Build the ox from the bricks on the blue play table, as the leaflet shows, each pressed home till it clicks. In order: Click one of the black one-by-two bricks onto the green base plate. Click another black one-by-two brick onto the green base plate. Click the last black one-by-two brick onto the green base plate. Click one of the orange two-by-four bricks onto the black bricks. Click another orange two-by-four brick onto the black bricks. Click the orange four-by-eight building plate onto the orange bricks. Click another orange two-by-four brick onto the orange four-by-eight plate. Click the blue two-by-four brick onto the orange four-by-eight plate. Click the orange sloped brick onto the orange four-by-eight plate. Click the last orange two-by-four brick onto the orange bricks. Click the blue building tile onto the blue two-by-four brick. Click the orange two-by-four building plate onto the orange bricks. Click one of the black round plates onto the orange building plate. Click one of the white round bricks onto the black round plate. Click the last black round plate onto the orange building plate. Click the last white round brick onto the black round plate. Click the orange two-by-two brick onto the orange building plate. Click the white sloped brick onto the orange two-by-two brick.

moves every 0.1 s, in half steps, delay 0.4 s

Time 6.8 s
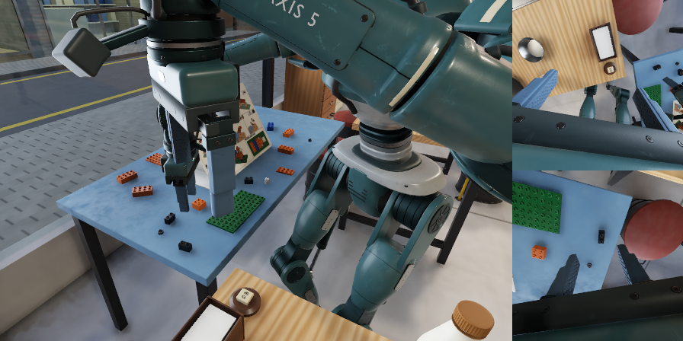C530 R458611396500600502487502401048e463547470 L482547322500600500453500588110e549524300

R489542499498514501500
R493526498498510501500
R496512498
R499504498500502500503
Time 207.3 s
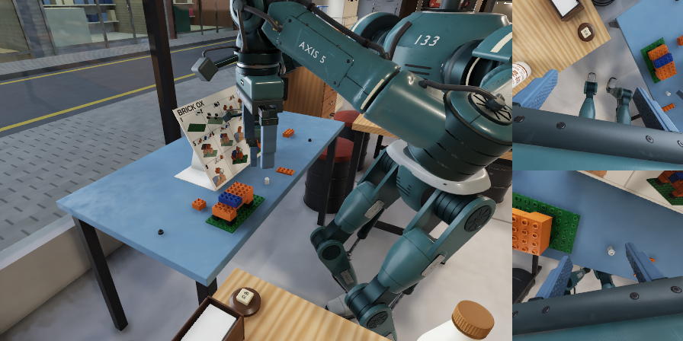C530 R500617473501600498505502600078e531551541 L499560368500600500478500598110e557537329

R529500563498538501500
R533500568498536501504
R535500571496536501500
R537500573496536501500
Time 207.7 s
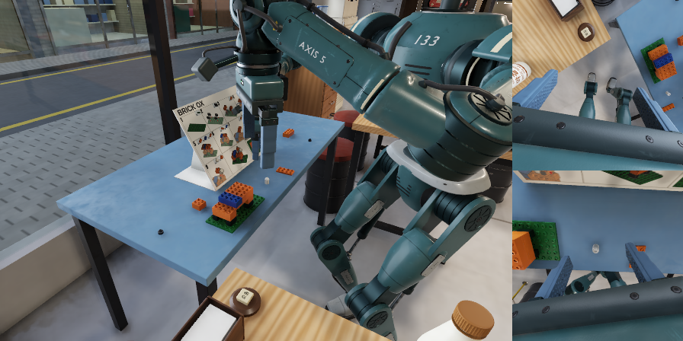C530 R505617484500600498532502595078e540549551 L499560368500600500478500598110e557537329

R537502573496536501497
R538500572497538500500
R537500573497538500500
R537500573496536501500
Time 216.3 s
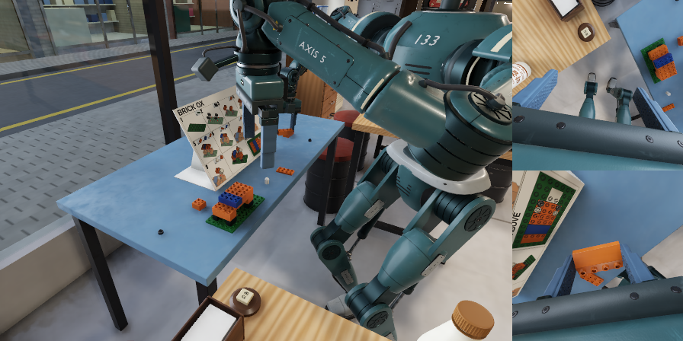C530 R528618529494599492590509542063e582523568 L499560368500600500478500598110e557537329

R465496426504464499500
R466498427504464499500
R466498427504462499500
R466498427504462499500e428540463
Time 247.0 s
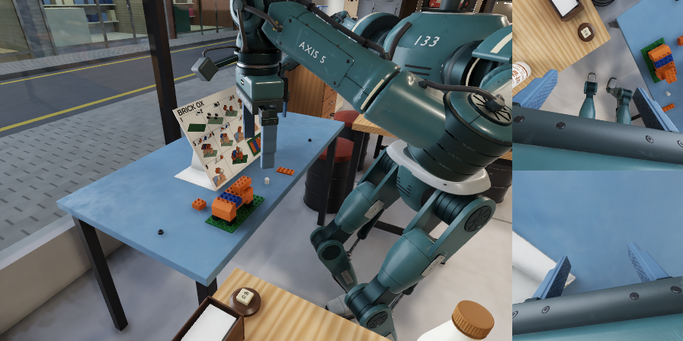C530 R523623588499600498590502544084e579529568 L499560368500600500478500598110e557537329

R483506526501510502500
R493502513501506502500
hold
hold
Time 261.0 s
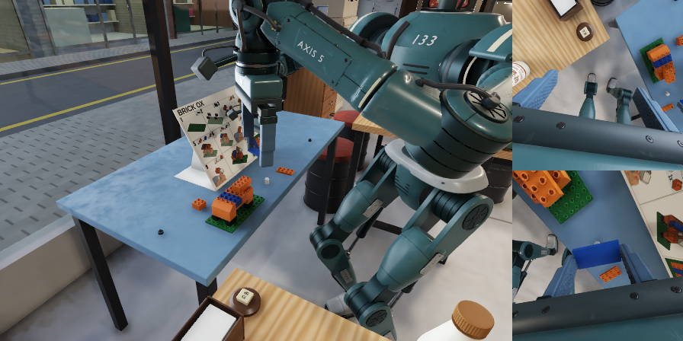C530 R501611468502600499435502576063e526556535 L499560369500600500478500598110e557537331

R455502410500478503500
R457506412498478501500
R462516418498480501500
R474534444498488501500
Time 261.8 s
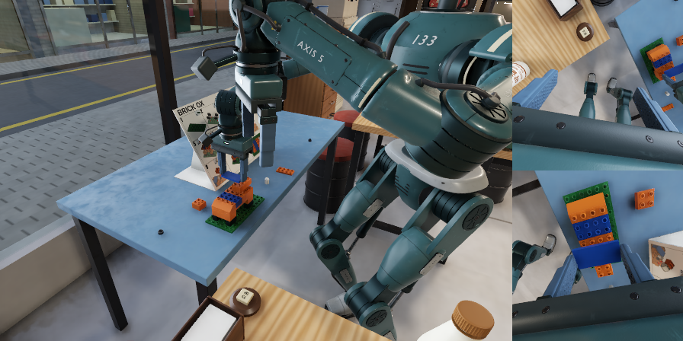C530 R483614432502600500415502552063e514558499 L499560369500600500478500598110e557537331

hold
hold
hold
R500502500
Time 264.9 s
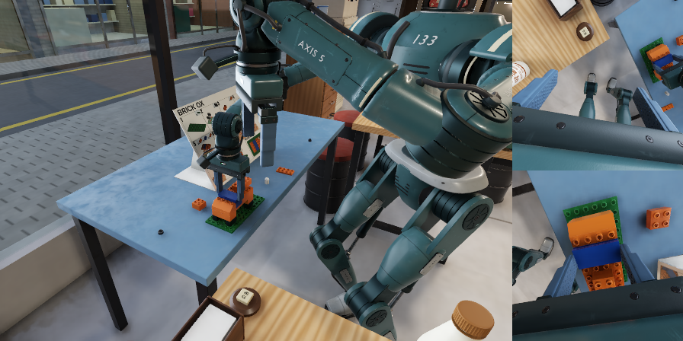C530 R482625430502600499414502551063e515563496 L499560370499600500478500598110e557537331

R498524501
R498528501
R498530501
R498526501
R498528501
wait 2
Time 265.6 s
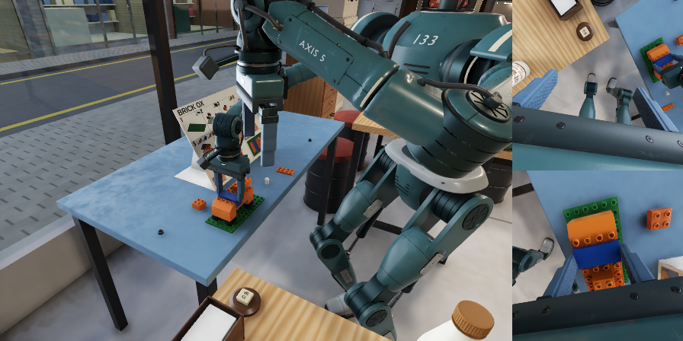C530 R482626430502600499414502551063e516563496 L499560370499600500478500598110e557537331

R500526500
R501522502
R501518502
R500516500
R500512500
R501508502
R501504502
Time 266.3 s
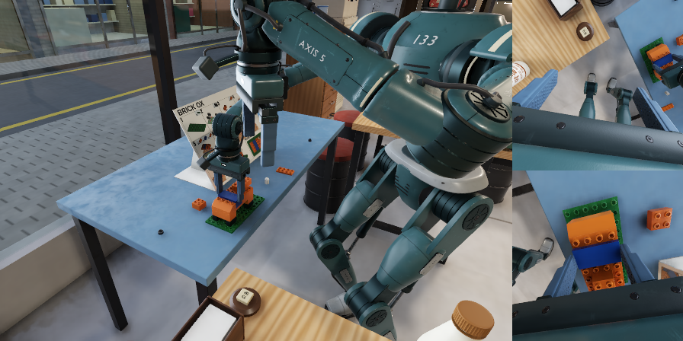C530 R482626430502600499414502551063e516563496 L499560369499600500478500598110e557537331

R500500500
R500498500
R500494500
hold
hold
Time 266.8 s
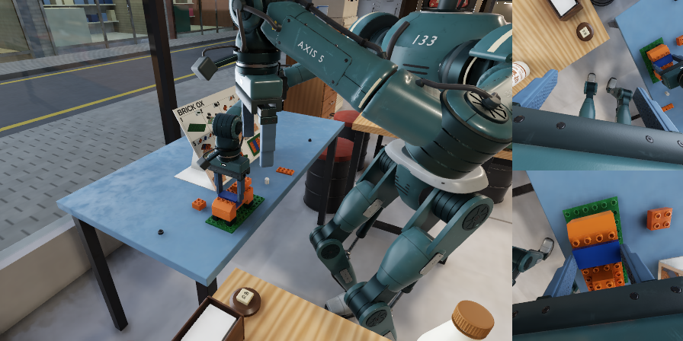C530 R482626430502600499414502551063e516563496 L499560369500600500478500598110e557537331

hold
R498500501
R498504501500500500515
hold
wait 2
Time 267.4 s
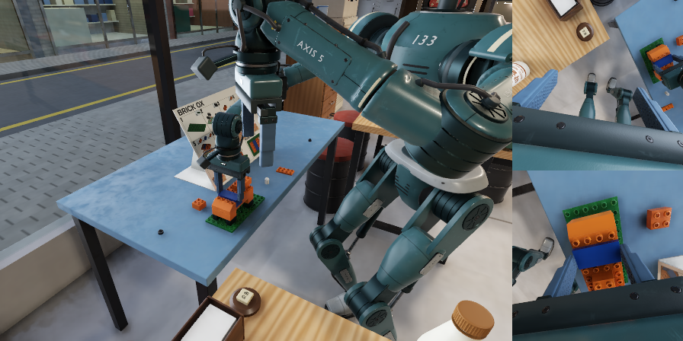C530 R482625430502600499414502551063e515563497 L499560369500600500478500598110e557537331

hold
hold
R503488500
R503472500
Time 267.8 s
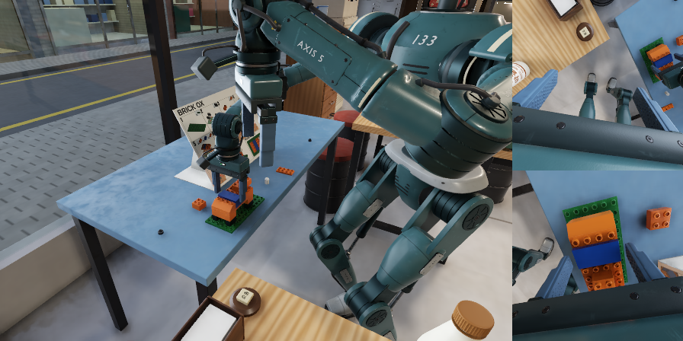C530 R482626430502600499414502551078e516563497 L499560369500600500478500598110e557537331

R504448505
R510436515502500499500
R524450540
R539474563502498499500
R548492577500496500500
R549500579500496500505
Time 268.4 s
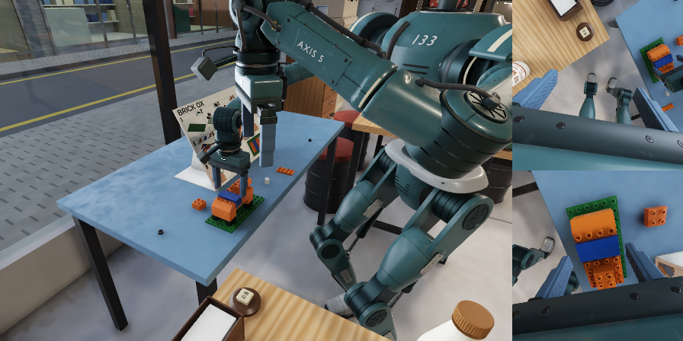C530 R483620431502600499414502551078e515560498 L499560369500600500478500598110e557537331

R552504579
R552506579
R553510578500498497497
R555516574
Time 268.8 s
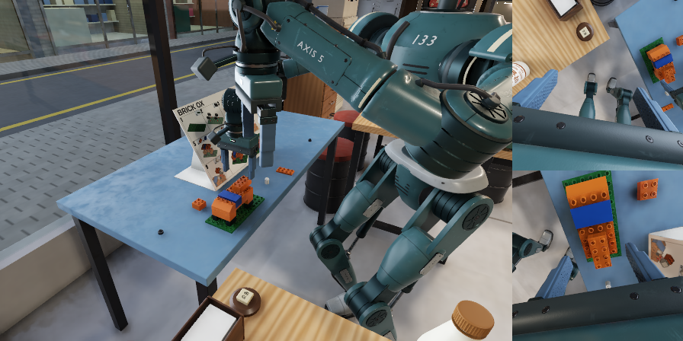C530 R491613444501600499413501550078e517558517 L499560369500600500478500598110e557537331

R555522571500498500500
R554528569500498500500
R554528569
R555526567502498499500
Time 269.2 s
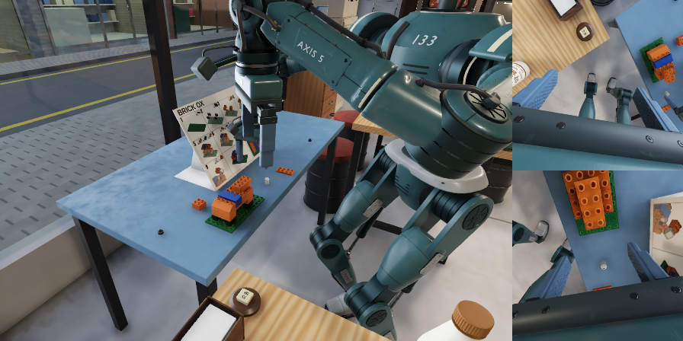C530 R500614458502600500413502549080e523557530 L499560369500600500478500598110e557537331

R557526567500498500504
R556528568500498500500
R554534569
R550538565
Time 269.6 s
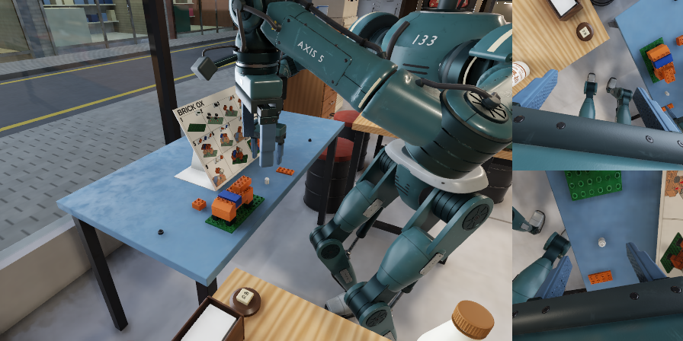C530 R512619473502600500412502548080e533556544 L499560369500600500478500598110e557537331

R538544549499498498500
R525546532
R512538519
R506526511502500499503
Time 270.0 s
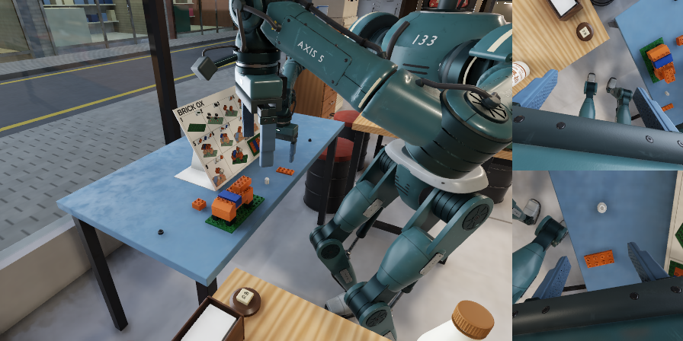C530 R525626489502600500411501547084e549550558 L499560369500600500478500598110e557537331

R502514503
R500506500501500502495
hold
R500500500500500500500
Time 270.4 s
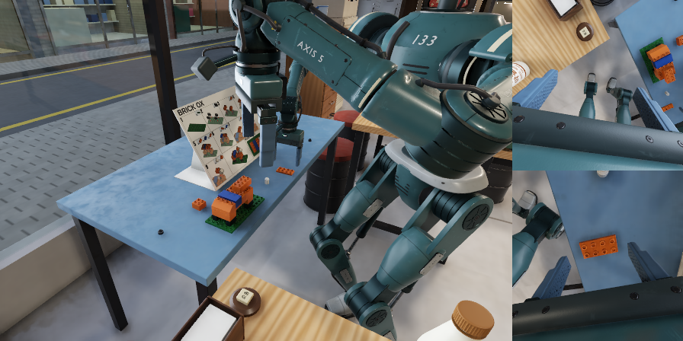C530 R530634496502600499411502546084e552550560 L499560369500600500478500598110e557537331

hold
hold
hold
R500504500
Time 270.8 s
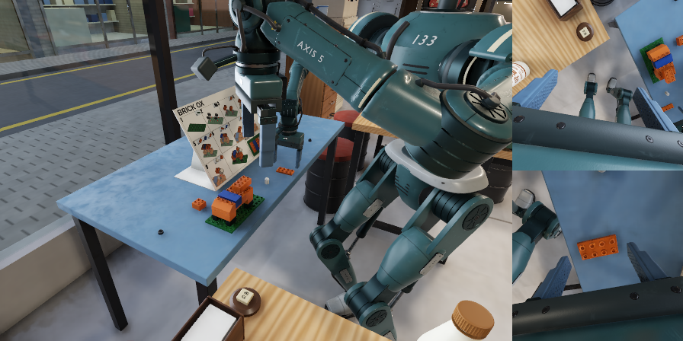C530 R530636496502600500411502546082e552551559 L499560369500600500478500598110e557537331

R498508501500500500495
R500518503
R500524503
R501526502
R500522500e491504495
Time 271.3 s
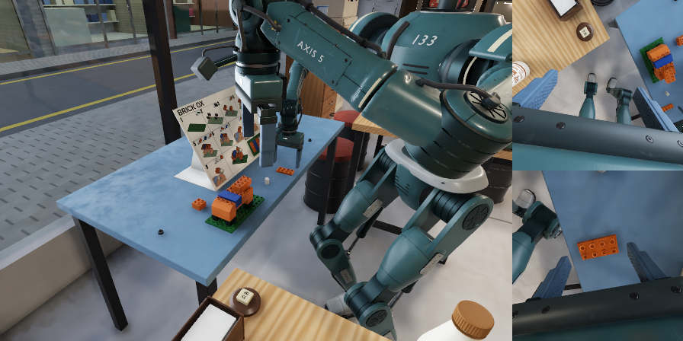C530 R530636496502600500411502546082e551551559 L499560369500600500478500598110e557537331

R502516499
R499510498
hold
hold
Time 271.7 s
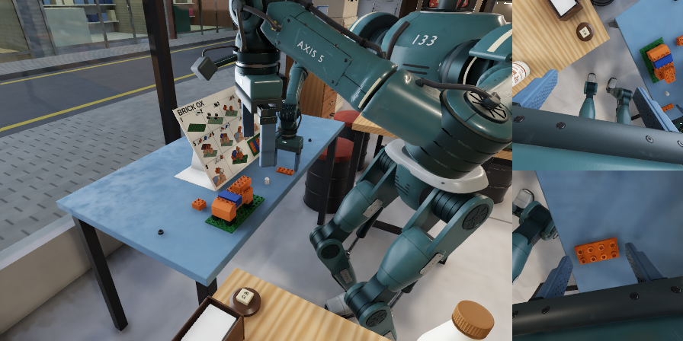C530 R530641496502600500411502546077e550553558 L499560369500600500478500598110e557537331

hold
R500502500
R501504502
R501506502500498500500
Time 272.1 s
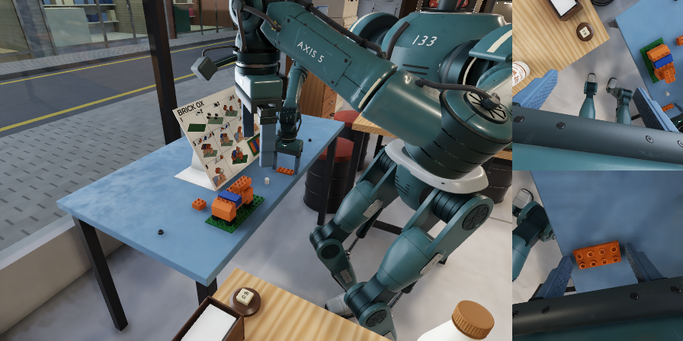C530 R530643496502600500411502546077e550553558 L499560369500600500478500598110e557537331

R501506502
hold
hold
R500500500500500500460
R498500501500500500460
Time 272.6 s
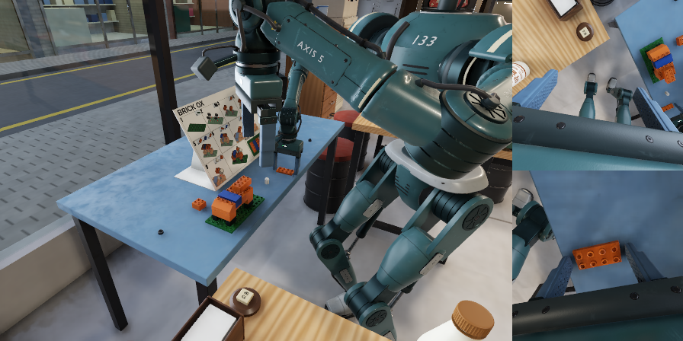C530 R530644496502600500411502545077e550554558 L499560369500600500478500598110e557537331

R498500501500500500460
R500500500500500500460
R500500500500500500490
R500500500500500500490
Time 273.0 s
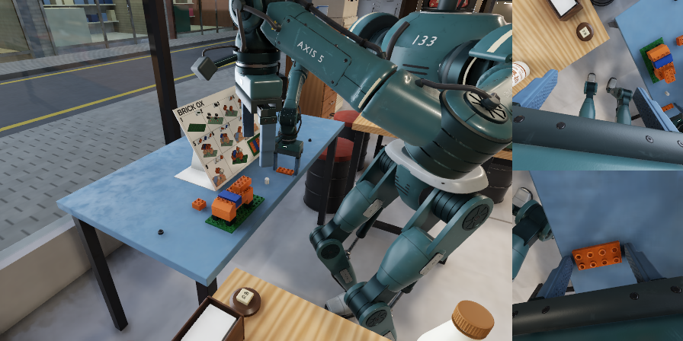C530 R530644496502600500411502545066e550554558 L499560369500600500478500598110e557537331

R500500500500500500490
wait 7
R500486500
R502470499
R499448498498500501500
R495434494
R481430479499502498500
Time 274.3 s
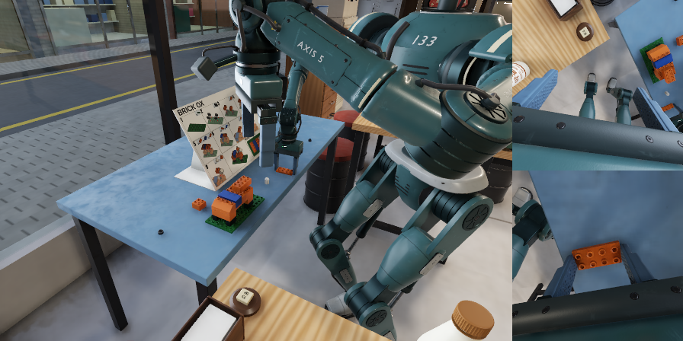C530 R530644497502600500411502545063e550554558 L499560369500600500478500598110e557537331

R469436461
R457448445500504500500
R452456439500504500500
R451462437500506500500
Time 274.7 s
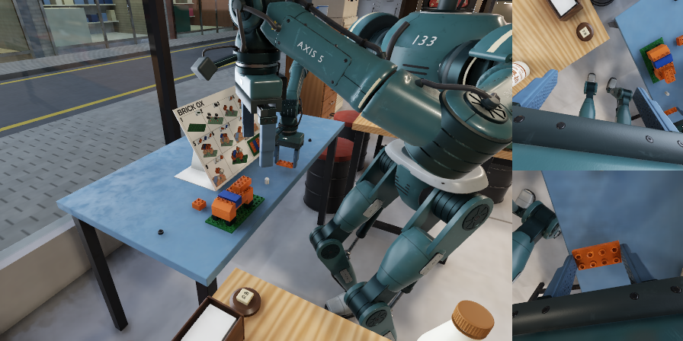C530 R529632495502600499411502545063e551549560 L499560369500600500478500598110e557537331

R450464435
R447464435500504500500
R444464435500504500500e442506442
R445472433501504502500
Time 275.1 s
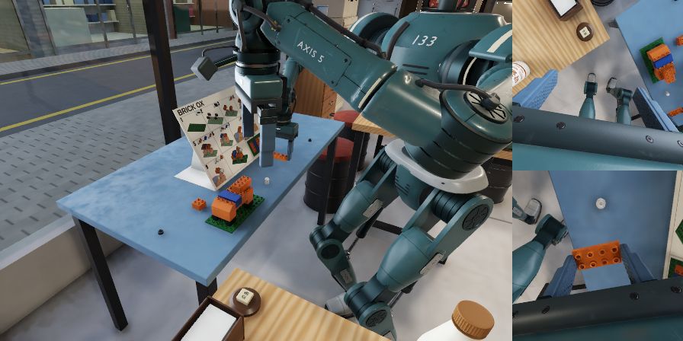C530 R520621484502600499412503547063e541552552 L499560369500600500478500598110e557537331

R446478431
R446486428
R446494425
R448498424
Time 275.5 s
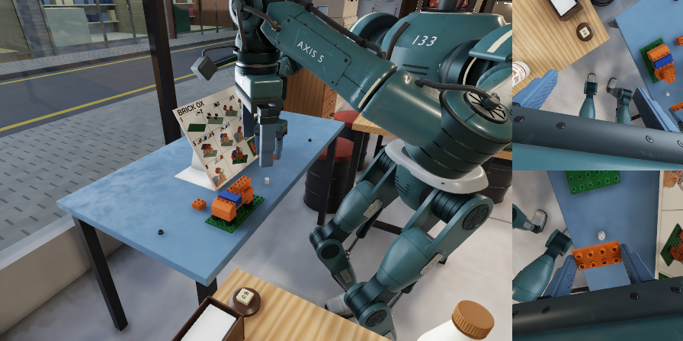C530 R509614470502600499414503550063e529555540 L499560369500600500478500598110e557537331

R451502427
R463516443
R477534464
R490536485
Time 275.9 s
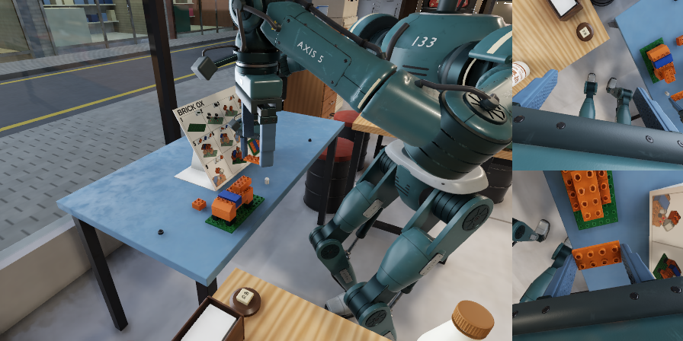C530 R499612457502600500414502551063e522556528 L499560369500600500478500598110e557537331

R496528495
R497516500
hold
hold
